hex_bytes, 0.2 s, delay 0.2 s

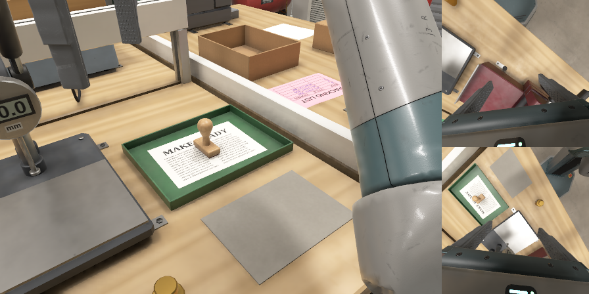R -132 118 364, 0 100 0, -17 0 -99, 128. L -465 164 37, 0 100 0, -17 0 -99, 128. Camera 409, -2 57 82, 100 3 0

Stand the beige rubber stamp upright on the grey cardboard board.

8137AD8BF7B574887414D8007FD800800800801000
